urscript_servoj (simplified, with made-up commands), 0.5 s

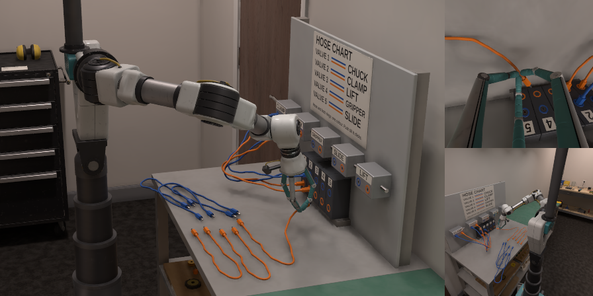R joints 95 55 -121 108 74 -50 4, 608 -275 64, 24 12 -96, 55 80 23, 2, tips 0 -5 199, 10 4 197, -5 3 198. Torso joints 457. Base. Camera -233 -2191 1025, 28 90 -34, 96 -29 1
servoj([1.6576, 0.9614, -2.1109, 1.8778, 1.2991, -0.8753, 0.0719])
rq_move(252)
set_thumb([0.000, -0.005, 0.199])
set_index([0.010, 0.004, 0.197])
set_middle([-0.005, 0.003, 0.198])
set_torso([0.457])
set_base([0.000, 0.000, 0.0000])

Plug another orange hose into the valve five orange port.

servoj([1.6261, 0.8807, -2.1016, 1.8274, 1.1829, -0.9459, 0.5885])
rq_move(255)
set_thumb([0.000, -0.002, 0.197])
set_index([-0.005, -0.002, 0.191])
set_middle([0.000, 0.000, 0.196])
set_torso([0.453])
set_base([0.000, 0.000, 0.0001])
